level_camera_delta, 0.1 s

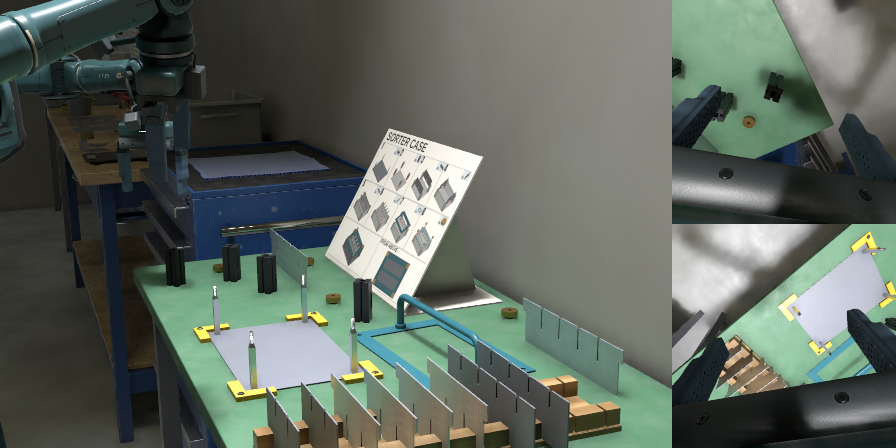R -213 183 1183, -5 98 19, 9 -19 98, 110. L -347 328 1738, 0 100 0, -92 0 39, 110. Base. Camera 529, -1 23 97, 100 3 0

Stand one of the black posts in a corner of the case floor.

R508525518504514506500 L500500500
